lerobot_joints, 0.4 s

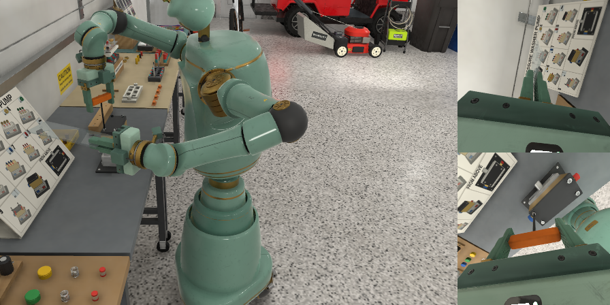R joints 123 3 -94 86 -100 107 92, 431 58 1085, -1 2 -100, -69 -72 0, 79. L joints 70 111 -82 131 44 30 -67, 434 354 1099, 82 -57 0, 0 0 -100, 5. Torso joints 286. Base. Camera 342 1269 1567, -24 -84 -49, -97 25 4
{"right_j1.pos": 122.5, "right_j2.pos": 2.7, "right_j3.pos": -93.7, "right_j4.pos": 85.9, "right_j5.pos": -100.3, "right_j6.pos": 107.3, "right_j7.pos": 91.7, "right_grip.pos": 72, "left_j1.pos": 69.6, "left_j2.pos": 111.4, "left_j3.pos": -82.3, "left_j4.pos": 131.0, "left_j5.pos": 44.3, "left_j6.pos": 29.9, "left_j7.pos": -67.5, "left_grip.pos": 4, "t1.pos": 285.8, "forward.pos": 0.0, "left.pos": 0.0, "turn_left.pos": 0.0}

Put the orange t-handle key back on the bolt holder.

{"right_j1.pos": 122.1, "right_j2.pos": 2.7, "right_j3.pos": -93.9, "right_j4.pos": 86.0, "right_j5.pos": -100.5, "right_j6.pos": 107.1, "right_j7.pos": 93.7, "right_grip.pos": 63, "left_j1.pos": 69.7, "left_j2.pos": 111.4, "left_j3.pos": -82.3, "left_j4.pos": 130.9, "left_j5.pos": 44.3, "left_j6.pos": 30.1, "left_j7.pos": -67.5, "left_grip.pos": 0, "t1.pos": 285.6, "forward.pos": 0.2, "left.pos": 0.0, "turn_left.pos": 0.0}
